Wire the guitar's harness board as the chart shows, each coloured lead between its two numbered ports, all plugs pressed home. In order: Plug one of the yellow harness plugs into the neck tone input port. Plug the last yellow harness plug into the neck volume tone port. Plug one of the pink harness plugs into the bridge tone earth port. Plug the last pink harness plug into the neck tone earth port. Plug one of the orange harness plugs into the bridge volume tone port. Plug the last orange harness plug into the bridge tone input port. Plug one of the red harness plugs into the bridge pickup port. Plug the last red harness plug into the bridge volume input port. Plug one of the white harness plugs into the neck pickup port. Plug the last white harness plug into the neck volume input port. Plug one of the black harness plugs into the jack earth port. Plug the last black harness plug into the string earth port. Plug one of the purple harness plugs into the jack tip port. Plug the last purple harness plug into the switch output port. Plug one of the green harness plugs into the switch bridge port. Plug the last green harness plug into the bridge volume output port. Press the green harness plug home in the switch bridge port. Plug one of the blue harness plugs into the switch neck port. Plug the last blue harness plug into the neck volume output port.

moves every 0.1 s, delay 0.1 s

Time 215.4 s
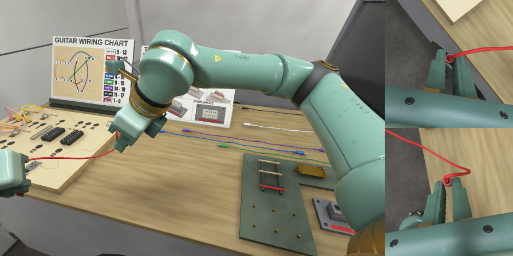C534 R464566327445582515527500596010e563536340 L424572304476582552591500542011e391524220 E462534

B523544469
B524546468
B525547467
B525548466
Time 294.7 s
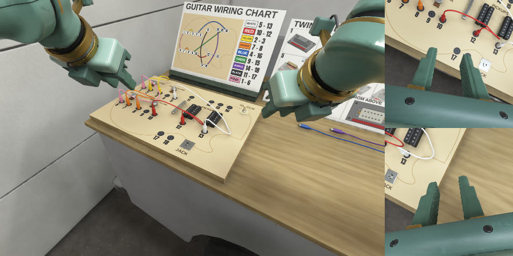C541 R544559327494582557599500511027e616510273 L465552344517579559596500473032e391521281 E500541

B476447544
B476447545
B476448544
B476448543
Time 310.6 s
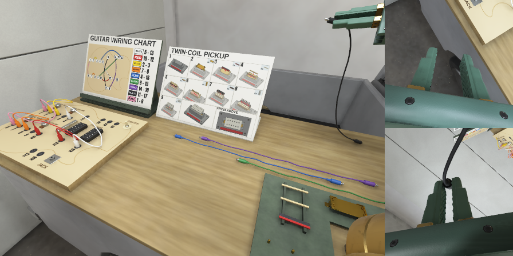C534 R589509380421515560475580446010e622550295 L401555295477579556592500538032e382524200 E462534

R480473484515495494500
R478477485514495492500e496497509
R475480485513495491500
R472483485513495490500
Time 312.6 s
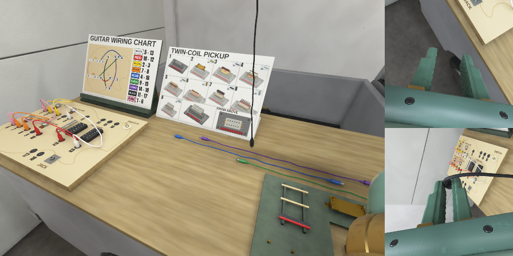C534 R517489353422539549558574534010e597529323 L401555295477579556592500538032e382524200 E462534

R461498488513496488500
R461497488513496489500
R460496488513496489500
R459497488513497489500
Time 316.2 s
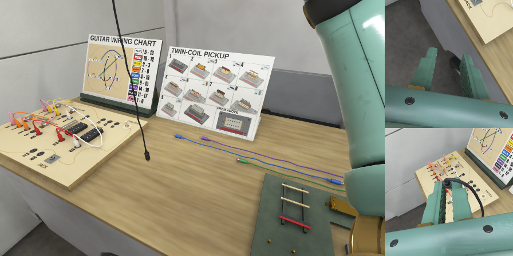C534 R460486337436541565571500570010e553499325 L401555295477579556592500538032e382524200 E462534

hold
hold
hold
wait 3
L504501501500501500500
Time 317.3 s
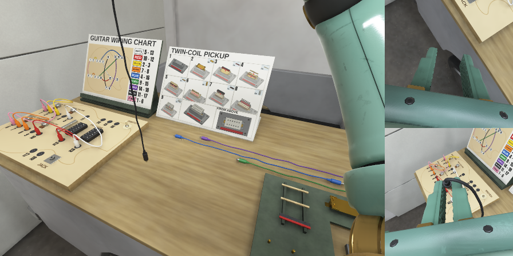C534 R460486337436541565571500570010e553499325 L405556297480579557594500534032e382525202 E462534

L533514515499512500504
L536516516500514500500
L538517516500515500500
L538517516499515500500
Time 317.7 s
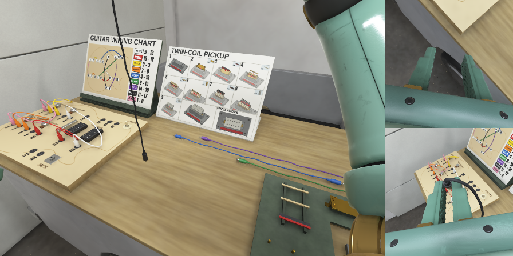C534 R460486337436541565571500570010e553499325 L418562303490580559599500517036e384528211 E462534

L538517517499514500500
L537516517500514500500
L538516517500515500503
L538516516500515500500
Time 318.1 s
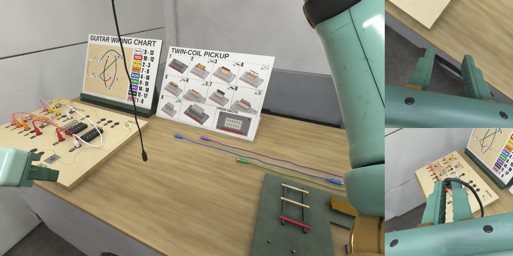C534 R460486337436541565571500570010e553499325 L435570311502581559600501495036e387533223 E462534

L538516516500514500500
L537516516500514499500
L536516517499514500500
L533516518500512500500
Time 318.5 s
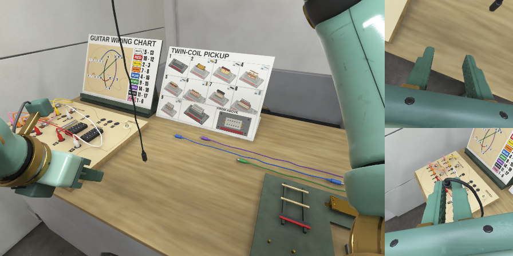C534 R460486337436541565571500570010e553499325 L451577318515581556596500473039e394539234 E462534

L529515520500509500505
L523512519500507500500
L517509516500505500497
R500499499 L510505512
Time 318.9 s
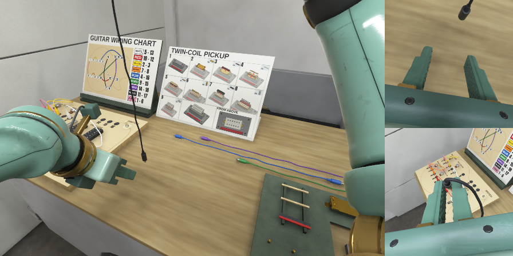C534 R460486337436541565571500570010e553499325 L464584326523582552591500459044e402544244 E462534

L505503508
L502501504
hold
hold
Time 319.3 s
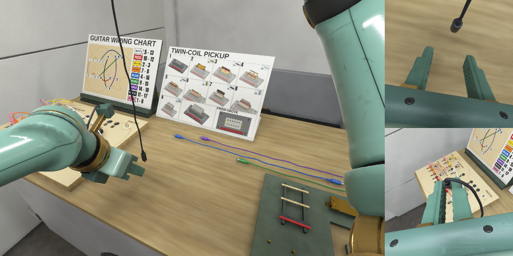C534 R460486337436541565571500570010e553499325 L467586330524582552591500457041e406546247 E462534

hold
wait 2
L501500501
L502499503500500500497
L504499507500501500507
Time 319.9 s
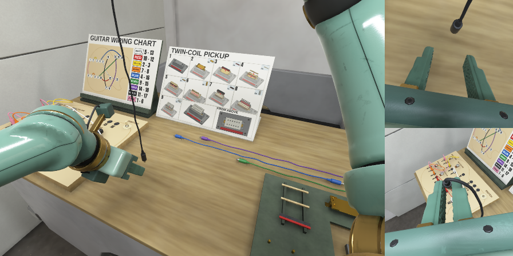C534 R459486337436541565571500570010e553499325 L467586331524582552591500458041e406546247 E462534

L505498509500500500496
L506498512
L507497513500500500497
L507498512
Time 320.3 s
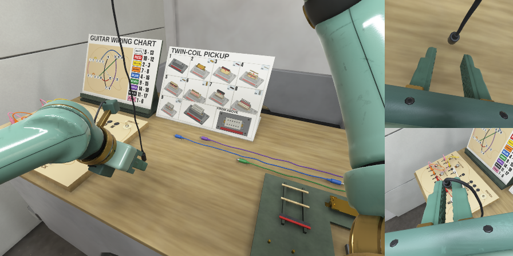C534 R460486337436541565571500570010e553499325 L469586335524582552590500457034e410546250 E462534

L506498510
L504499507
L502499504
L501499502
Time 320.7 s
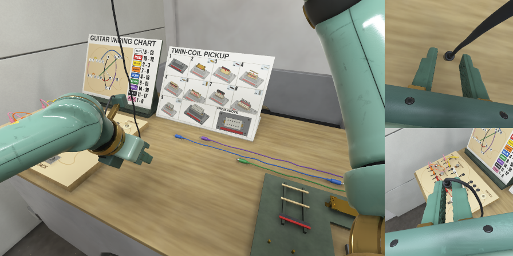C534 R460486337436541565571500570010e553499325 L471585339525582551590500457031e414546253 E462534

L500499501501500500503
hold
L500500499500500500496
hold
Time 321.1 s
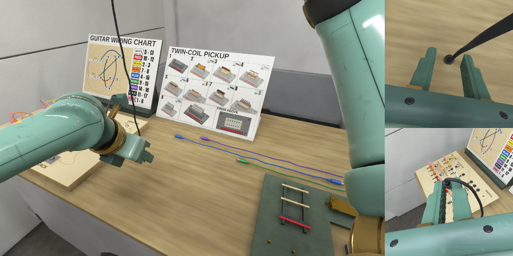C534 R459486337436541565571500570010e553499325 L471585340525582552590500457034e414546254 E462534

hold
L501499499500500500470
hold
hold
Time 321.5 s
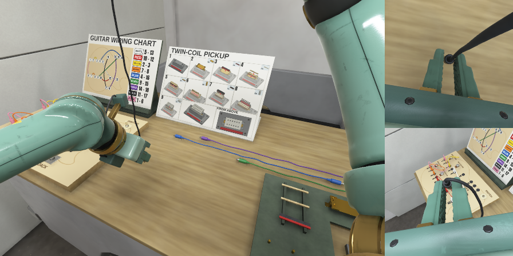C534 R460486337436541565571501570010e553499325 L471585340525582552590500457011e414546254 E462534

L500500500
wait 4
L497498499500499500500
L493496500500497500500
R501503499500500499500 L487494500500495500500
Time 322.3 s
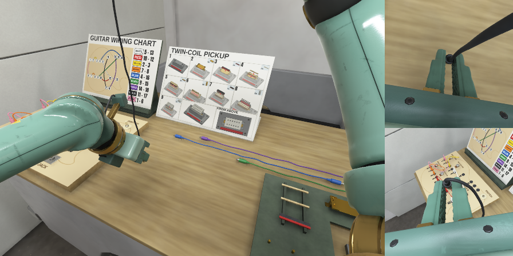C534 R460486337436541565571501570010e553499325 L470585340524582552591500458011e414546253 E462534

R502507500499500498500 L482492500500493500500
R503512501498498498500 L476489500500491500500
R503518501498497497500 L472487501500489500500
R505525502497496495500 L469486501500488500500
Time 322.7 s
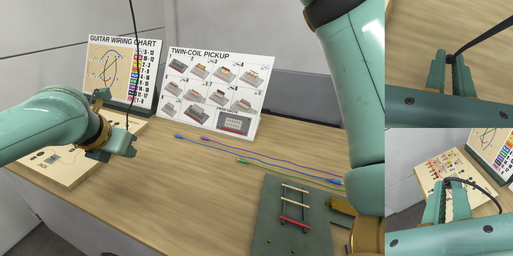C534 R460490337436543563570500571010e554500326 L462581340518582554595500469011e411543251 E462534

R505529502496496494500 L467486500500487500500
R506532502495496494500 L467485499500487500500
R506533503495495494500 L468485499500487500500
R507534503496495494500 L467485500500487500500
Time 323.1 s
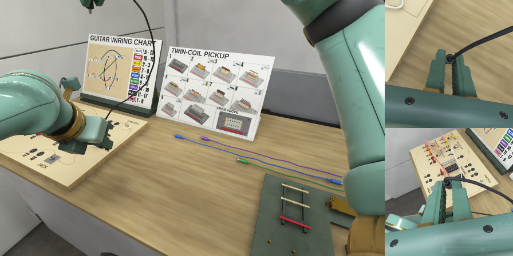C534 R463503338436552556566498575010e558506329 L447575340508582557599499488011e407539248 E462534

R506533503496495493500 L467486500500487501500
R506533503495495493500 L466485500500487501500
R506533502495495494500 L467485500500487500500
R507534502496495494500 L467485501500487500500
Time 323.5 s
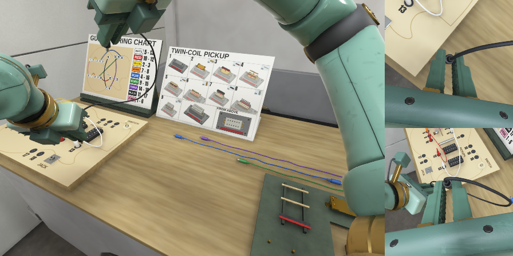C534 R465518340438562548559498580010e562513333 L433569341496582557600500507011e404534245 E462534

R507533502496495493500 L468486500500487500500
R507533503495495493500 L468485499500487500500
R507533503495496494500 L469486498500488500500
R507533502496496494500 L474489499500490500500
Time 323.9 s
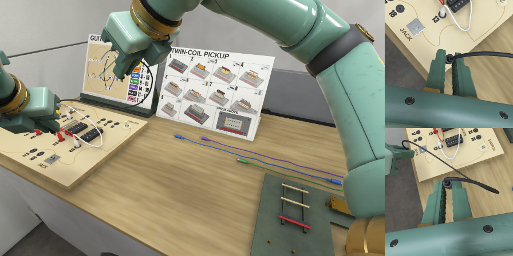C534 R468533341441571539553498585010e565520335 L419563341486582555596499526011e403530243 E462534

R507533502496495494500 L479491499500492501500
R506532503496495494500 L486493499500494501500
R506530503496496494500 L491495499500496501500
R506525502496496495500
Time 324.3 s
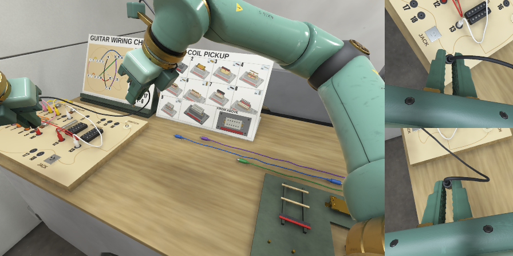C534 R470547343445578531547498588010e568526336 L410559340479582553593500537011e403528242 E462534

R505520501497497496500
R504513501498498497500
R502508500499499498500 L500499500
R501504499
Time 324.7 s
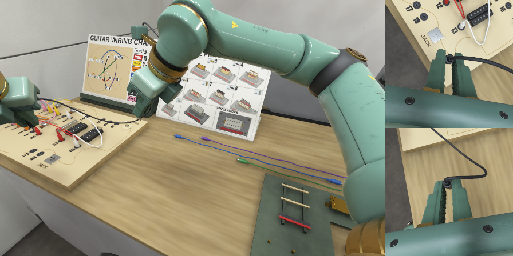C534 R472555343448582525543500590010e570530336 L410559340478582553593500538011e403527242 E462534

hold
hold
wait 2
R500499500 B501503498
B503507495
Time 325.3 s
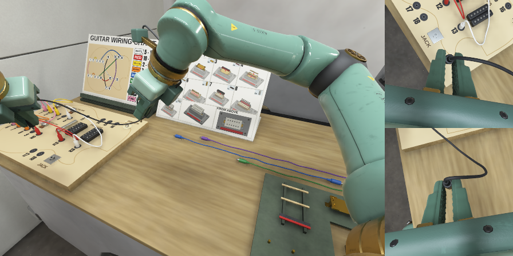C534 R472556343448582525543500590010e570530336 L410559341479582553593500537011e404527242 E462534

B505510492
B506513489
B507516486
B509519484
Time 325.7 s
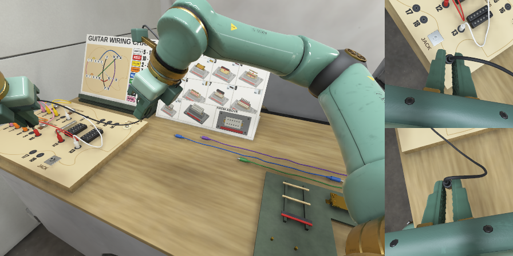C534 R472556343448582525543500590010e570530336 L410559341479582553593500537011e404527242 E462534

B511523482
B512526479
B514529476
L501499499 B515532474
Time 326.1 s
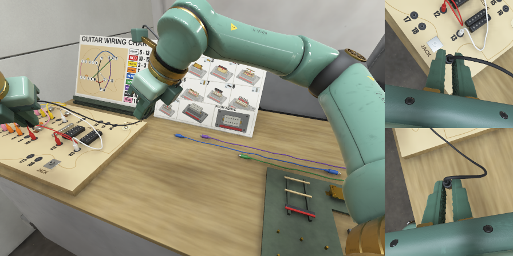C534 R472556343448582525543500590010e570530336 L410559341479582553593500538011e404527242 E462534

B516534472
B518536471
B519539468
B520542466
